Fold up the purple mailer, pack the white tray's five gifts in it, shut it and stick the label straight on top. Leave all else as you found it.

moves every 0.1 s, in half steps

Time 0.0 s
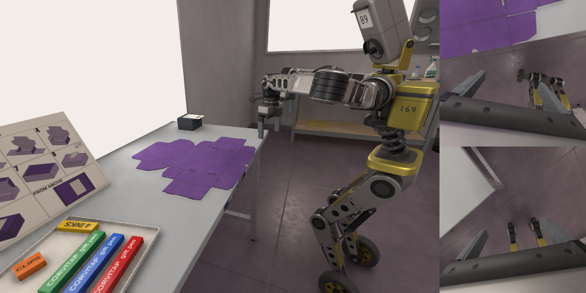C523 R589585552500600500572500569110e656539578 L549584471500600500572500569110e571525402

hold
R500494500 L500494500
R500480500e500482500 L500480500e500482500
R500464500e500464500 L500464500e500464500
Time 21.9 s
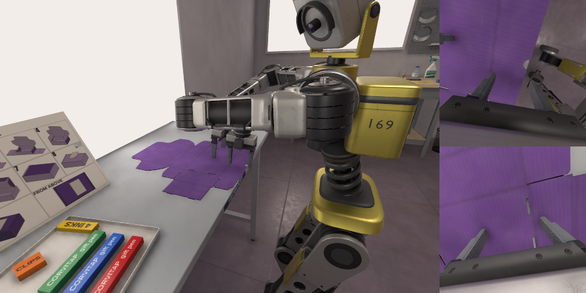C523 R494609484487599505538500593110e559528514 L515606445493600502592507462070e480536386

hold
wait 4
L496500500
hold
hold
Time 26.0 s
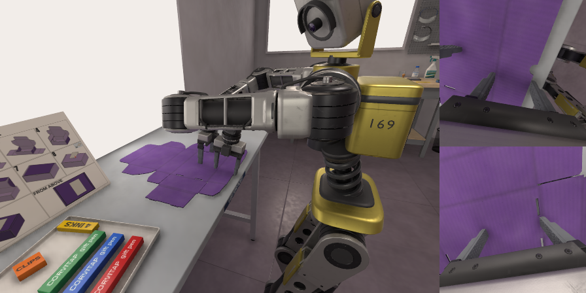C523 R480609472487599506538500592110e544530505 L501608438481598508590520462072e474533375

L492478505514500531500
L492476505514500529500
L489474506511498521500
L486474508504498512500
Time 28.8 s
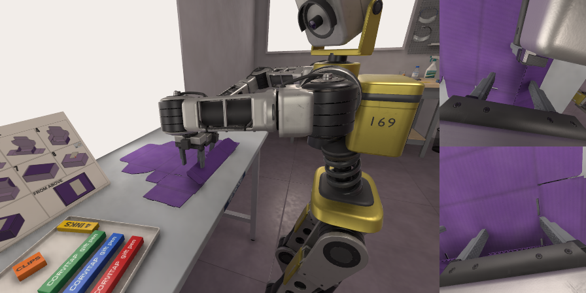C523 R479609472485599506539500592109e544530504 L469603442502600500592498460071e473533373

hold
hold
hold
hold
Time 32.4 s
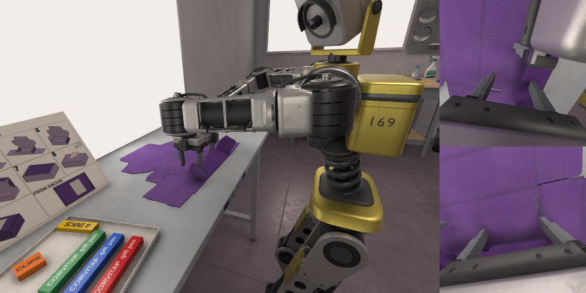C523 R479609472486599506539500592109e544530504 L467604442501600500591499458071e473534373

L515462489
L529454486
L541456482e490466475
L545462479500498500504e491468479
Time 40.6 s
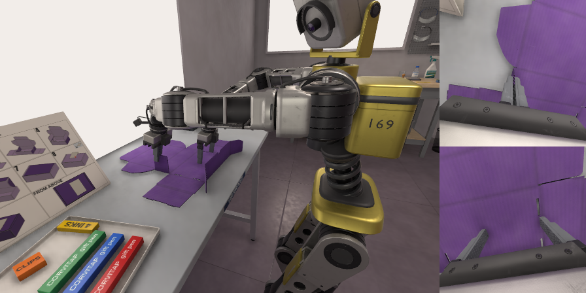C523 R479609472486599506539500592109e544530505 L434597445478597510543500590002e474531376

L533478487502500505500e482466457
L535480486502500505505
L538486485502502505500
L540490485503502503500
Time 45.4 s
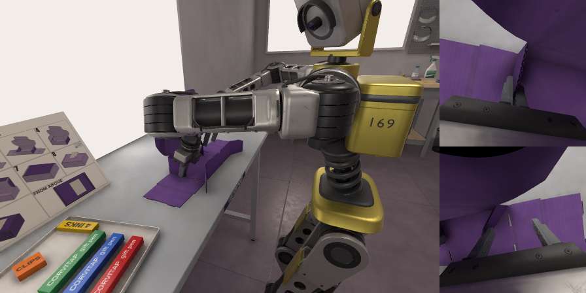C523 R481600489468595500539514591080e563526516 L458609433468594515543500590002e469530359

R453500482499500497493e458502482
R492484493500500489500e482488491
R531468497503496482485e506476502
R550466498505476481500e515470506
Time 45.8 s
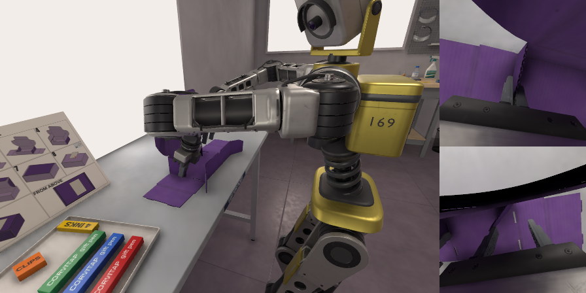C523 R483595486476597500537509592064e558523514 L458609433468594515543500590002e469530359

R551472496505456481492e521478508
R546480496506438485500e522486509
R543486495506428490491
R540492496508424490500
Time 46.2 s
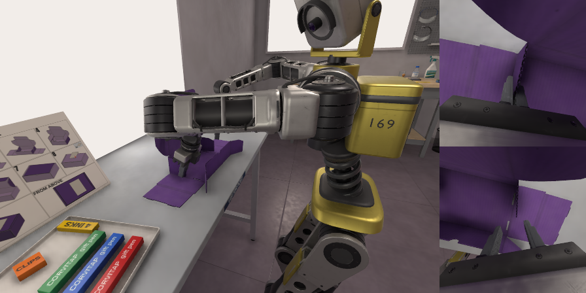C523 R494590485487599497491502600047e564520516 L458609433468594515543500590002e469530359

R538492495508424490492
R537490497507424492500
R537490497505424491491
R537492497506424490500e514488503
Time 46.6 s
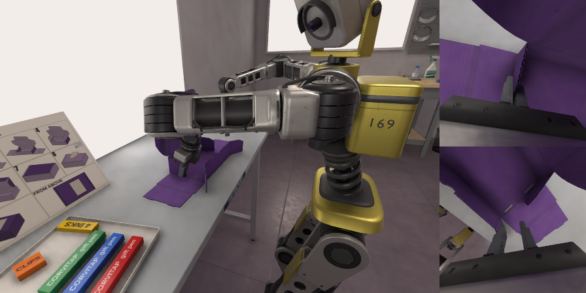C523 R503587484494600497438499578030e568519518 L458609433468594515543500590002e469530359

R538492495507424492490e516488504
R546492492507434494500e524490505
R558496488508448497489 Le502508507
R574502479507470503500
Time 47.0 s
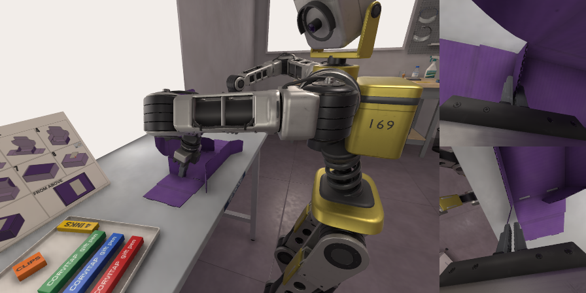C523 R515585481497600502410497543007e574517519 L458609433468594515543500590002e469530359

R581508473505490508500
R554508482
R515504495499500502500
hold
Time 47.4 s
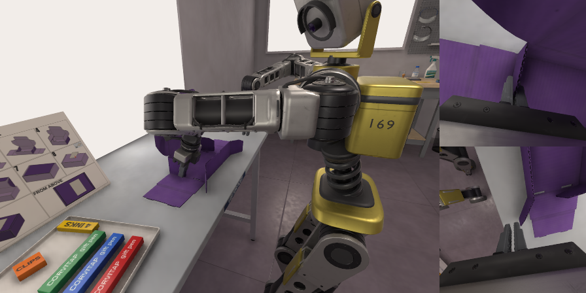C523 R525586478493600503409492541007e584518521 L458609433468594515543500590002e469529359

hold
hold
hold
R494504504
R492506505
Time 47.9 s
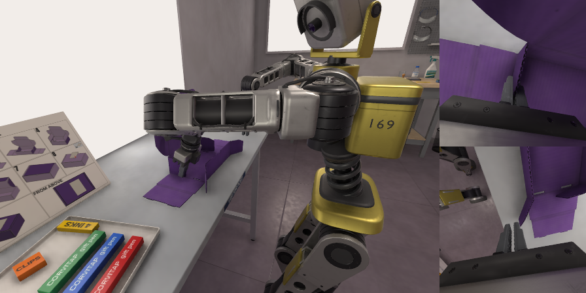C523 R524586478493600503409492541007e583518521 L458609433468594515543500590002e469529359

hold
R495504502501500498500
hold
R497502503
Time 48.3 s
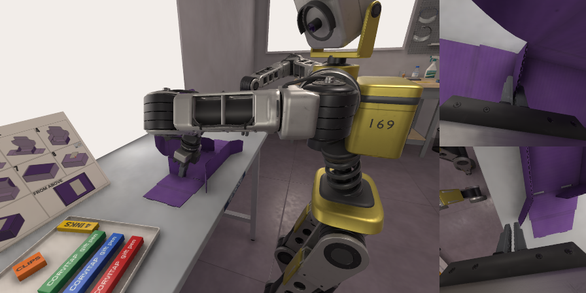C523 R524587478493600503409493541007e583518521 L458609433468594515543500590002e469529359

R497506503
R497530503500500504500
R497560501505500510500
R495576502509500516500
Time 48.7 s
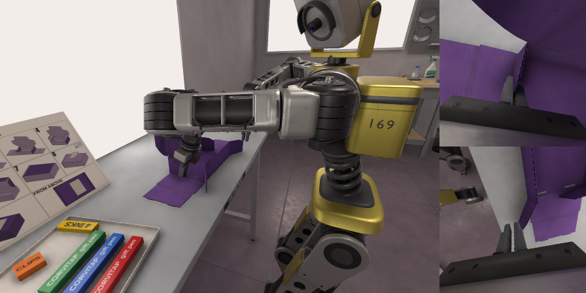C523 R524595478488599506410487541007e583521521 L458609433468594515543500590002e469529359

R489576506509500521500
R481560516507500520500
R471538530505500515500
R461520539e494500500
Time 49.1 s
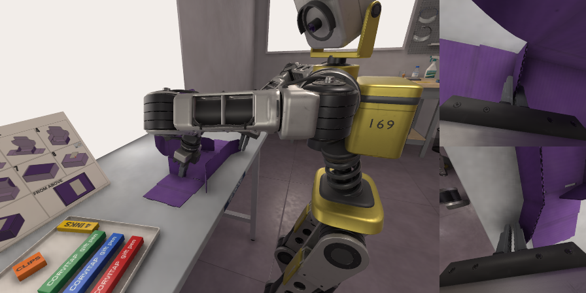C523 R520606483476596511412473540007e583527521 L458609433468594515543500590002e469529359

R454510542500500500521
R450502530498500495500
R452496514496500488540
R462492492492500482535
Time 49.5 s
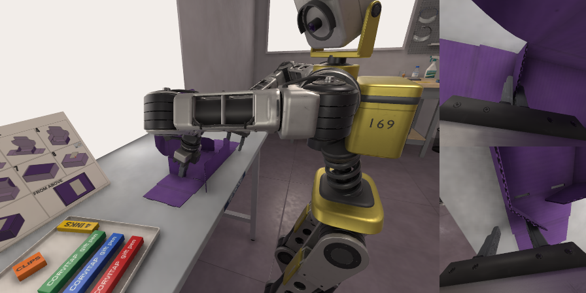C523 R510606487482598509411480541062e577526520 L458609434468594515543500590002e469529359

R473486470490500477526
R481482454490500477500
R480482447491500479480
R475486448493500484500e442490478
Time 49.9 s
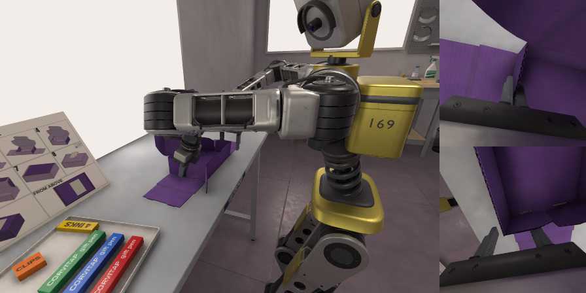C523 R506602477497600502409497542060e564524517 L458609434468594515543500590002e469529360

R468492449495500492460e442492473
R467498453
R473502459499500497509
R483502478 L498534499498500499500
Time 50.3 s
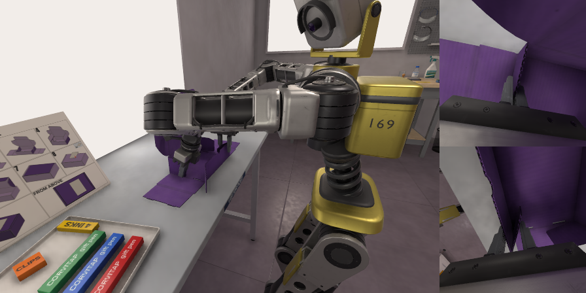C523 R501600467500600500409500542040e554523511 L458609434468594515543500590002e469529360

R494502498500500500515
R502490507
R503474508498500499506
R505452508
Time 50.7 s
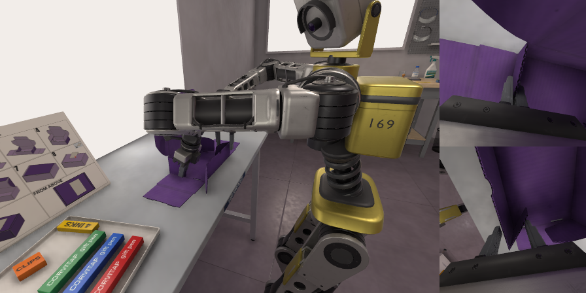C523 R502596468500600500409500542049e554522512 L458609434468594515543500590002e469529360

R508438514500504500511
R502452529499526502500
R497478542497550501510e533488515
R495496552496566500500e533496515
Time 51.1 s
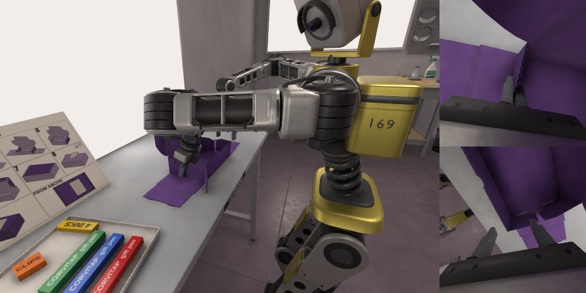C523 R503587473499600499419499558070e561517514 L458609434468594515543500590002e469529360

R494502555496572500511e530496512
R493504557496574500500
R493504557495574502510
R493504557497572503500
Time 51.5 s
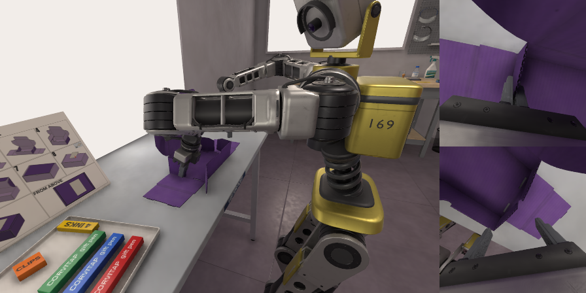C523 R502587487496600497469502595091e567518517 L458609434468594515543500590002e469529360

R493504557497572503511
R494502555495574502500
R493506557496572500507e519498505
R494518555496564499500
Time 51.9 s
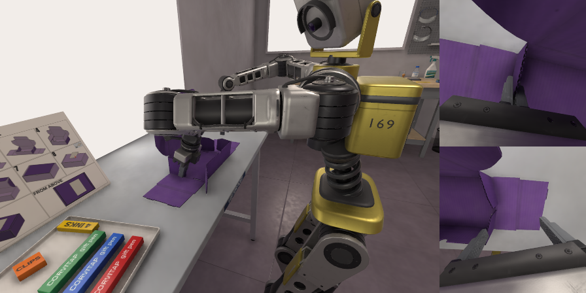C523 R501588499493600497522504597109e572519519 L458609434468594515543500590002e469529360

R494532554497552497500
R499560553496532494500
R497580546495512492500
R497580529497502492500
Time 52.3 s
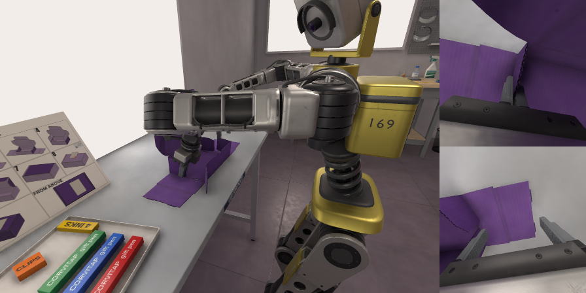C523 R501601509497600495542506591109e571524519 L458609434468594515543500590002e469529360

R496566511
R497540503
R497516501
hold
hold
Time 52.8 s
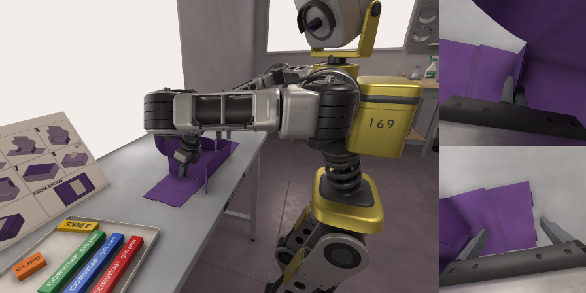C523 R501608509497600495542505591109e569528518 L458609434468594515543500590002e469529360

hold
R496512500
R495520496500502500500e488500498
R494518489
R489508485
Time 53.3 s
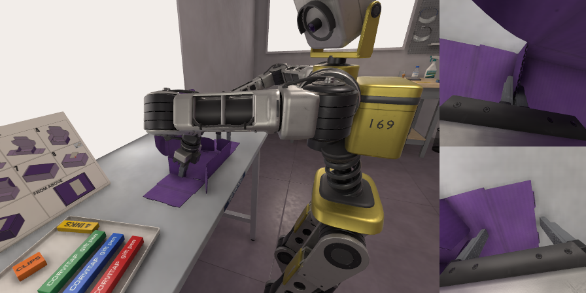C523 R501610508497600496543505590110e568527518 L458609434468594515543500590002e469529360

R488508480
R488506482
R491498486496500500500
R492492488493498502500
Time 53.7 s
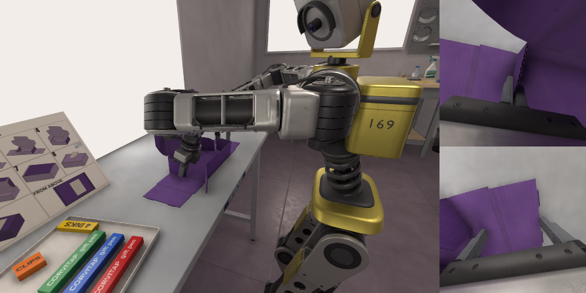C523 R500610507498600497543503590110e566527517 L458609434468594515543500590002e469529359

R497494497
R500502506496500500500
R500512506500500500500
R496514500501500498500
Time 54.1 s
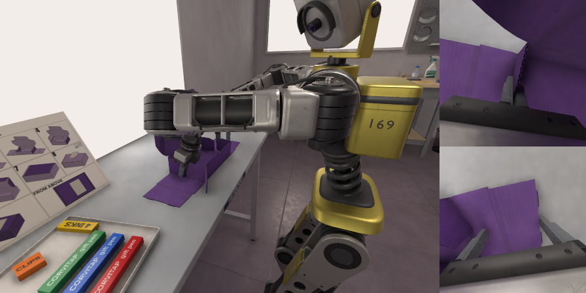C523 R500610507498600496542505591109e567528518 L458609434468594515543500590002e469529360

R493510491
R489506483497500501500
R491496486484500507500
R492486486472500513500
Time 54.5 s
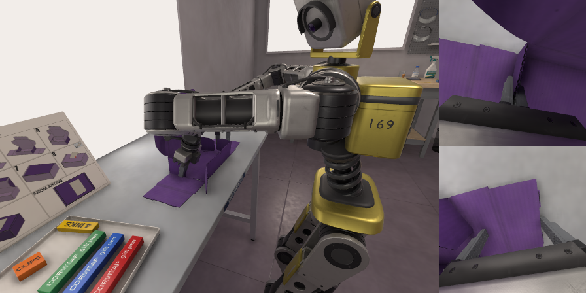C523 R500609507497600494543507590110e568528518 L458609434468594515543500590002e469529359

R492484488474500511500
R491486490483498506500
R491486490490498505500
R491484490
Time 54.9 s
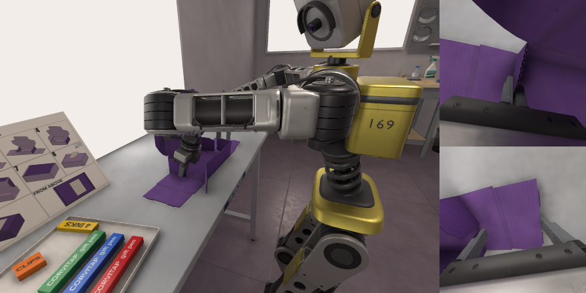C523 R500606507492598483542519589110e572529519 L458609434468594515543500590002e469529359

R490480487492500503500
R490474487490500505500
R489468485484498507500
R487464484479498509500
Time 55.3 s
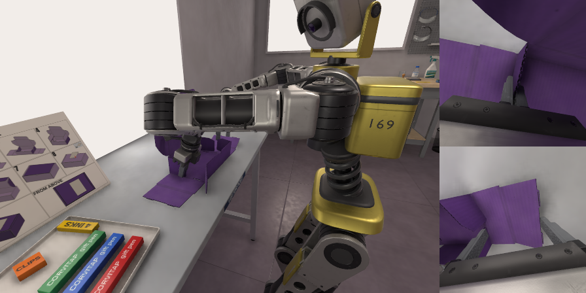C523 R500600506489597478541525588110e574528520 L458609434468594515543500590002e469529359

R486460480472500513500e518496505
R484458475466500515500
R480458469464500516500
R478460463466500517500
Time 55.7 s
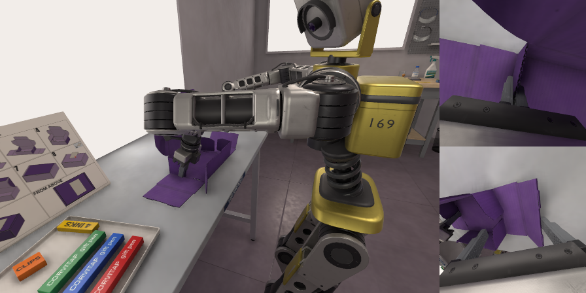C523 R497591501480588458538547580110e578528520 L458609434468594515543500590002e469529360

R473472453473498513500
R470488445484498507500
R468512438498500499500
R468532438511500494500e459496490
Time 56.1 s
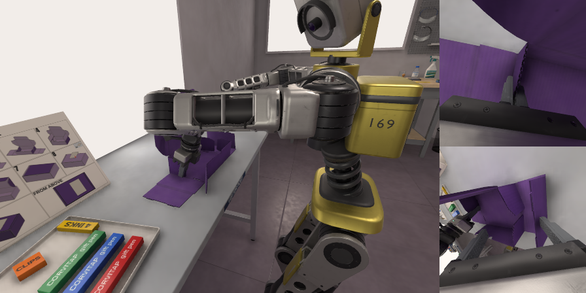C523 R492588489476582448535557575110e576529520 L458609434468594515543500590002e469529360

R472548446519500490500e446490485 Le502514507
R475556458523500490500
R483550472521500489500
R489534489516500491500
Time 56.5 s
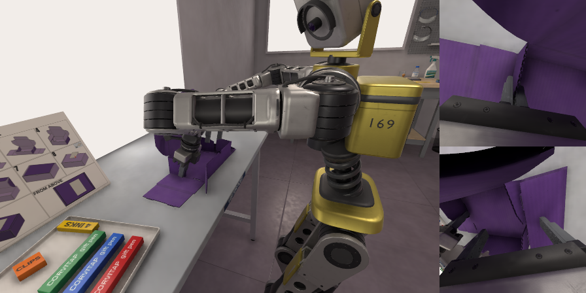C523 R488596480481590461538543582109e564528516 L458609434468594515543500590002e469529360

R502496511511500494500
R512462535508500495500
R523464558508500497500
R529492569508500497500
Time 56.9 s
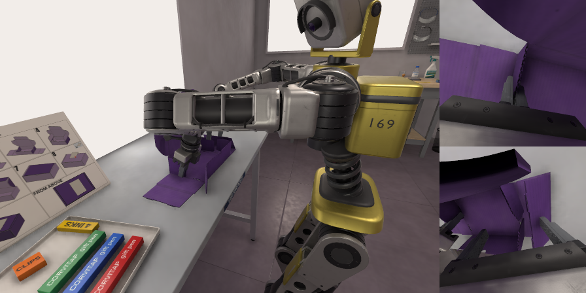C523 R490593486486594470540533586109e566524517 L458609434468594515543500590002e469529360

R523532558508500495500
R510562534508500495500e498514499
R498570510508500497500e479514494
R493562495506500496500
